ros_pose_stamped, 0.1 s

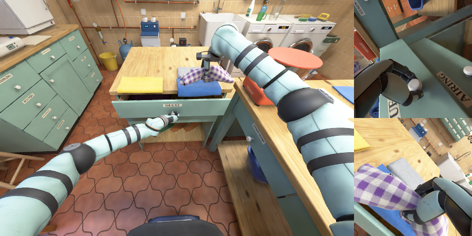R 750 -168 937, 0 0 -100, 100 0 0, 14, tips 12 26 104, 18 53 105, 4 54 105. L 710 -7 696, 91 1 -42, -1 100 0, 13, tips 13 -28 103, 18 -56 105, 4 -51 104. Base. Head -3 34. Camera 225 -4 1241, 64 -4 -77, -5 -100 1
right_pose: {position: {x: 0.7497, y: -0.1684, z: 0.9369}, orientation: {x: -0.707, y: -0.707, z: 0.000, w: 0.002}}
right_gripper: {position: 0.0145}
right_thumb: {thumb_x: 0.0121, thumb_y: 0.0261, thumb_z: 0.1036}
right_index: {index_x: 0.0182, index_y: 0.0526, index_z: 0.1046}
right_middle: {middle_x: 0.0036, middle_y: 0.0538, middle_z: 0.1048}
left_pose: {position: {x: 0.7101, y: -0.0071, z: 0.6962}, orientation: {x: -0.005, y: 0.843, z: 0.003, w: 0.537}}
left_gripper: {position: 0.0132}
left_thumb: {thumb_x: 0.0129, thumb_y: -0.0279, thumb_z: 0.1033}
left_index: {index_x: 0.0180, index_y: -0.0562, index_z: 0.1051}
left_middle: {middle_x: 0.0040, middle_y: -0.0513, middle_z: 0.1039}
base: {forward: 0.0000, left: 0.0000, turn_left: 0.000}
head: {pan: -0.052, tilt: 0.600}

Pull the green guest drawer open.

right_pose: {position: {x: 0.7489, y: -0.1687, z: 0.9379}, orientation: {x: -0.707, y: -0.707, z: 0.000, w: 0.002}}
right_gripper: {position: 0.0005}
right_thumb: {thumb_x: 0.0137, thumb_y: 0.0387, thumb_z: 0.0996}
right_index: {index_x: 0.0176, index_y: 0.0444, index_z: 0.1019}
right_middle: {middle_x: 0.0037, middle_y: 0.0508, middle_z: 0.1036}
left_pose: {position: {x: 0.6919, y: -0.0085, z: 0.6980}, orientation: {x: -0.003, y: 0.844, z: 0.001, w: 0.537}}
left_gripper: {position: 0.0000}
left_thumb: {thumb_x: 0.0167, thumb_y: -0.0549, thumb_z: 0.0904}
left_index: {index_x: 0.0168, index_y: -0.0338, index_z: 0.0960}
left_middle: {middle_x: 0.0042, middle_y: -0.0460, middle_z: 0.1016}
base: {forward: -0.0002, left: -0.0001, turn_left: 0.000}
head: {pan: -0.052, tilt: 0.602}
